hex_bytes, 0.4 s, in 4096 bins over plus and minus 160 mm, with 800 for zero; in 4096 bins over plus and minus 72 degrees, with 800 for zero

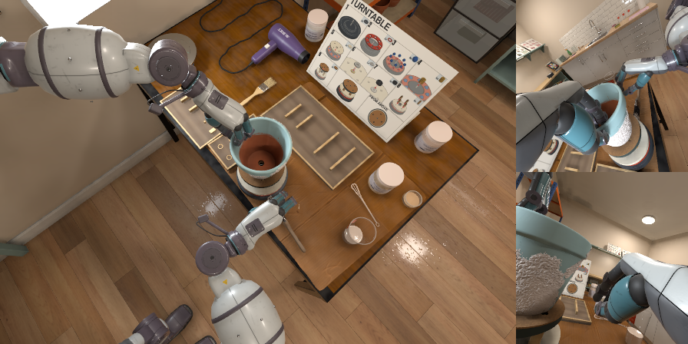R 62 792 199, 52 66 53, 67 -71 23, 0, tips 22 48 153, 34 67 155, 9 67 155. L -72 699 356, 13 99 -5, -91 14 39, 0, tips 21 -48 152, 34 -67 154, 10 -67 154. Base. Camera 1695, -1 94 34, 100 1 0

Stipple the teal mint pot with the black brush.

76D7F6801800800800FFF80E8CF7B37E678F7DA80079A7CC800800800800800800FFF800800800800800800800800800800800800
